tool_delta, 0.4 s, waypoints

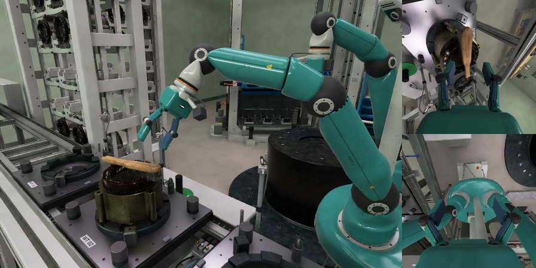R 385 160 851, 0 100 0, 66 0 75, 96. L -119 215 581, -54 82 -18, -64 -55 -54, 59. Camera 1430, 0 33 95, 100 0 0

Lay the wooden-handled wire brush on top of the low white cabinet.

R500500500 L467496588501502496500
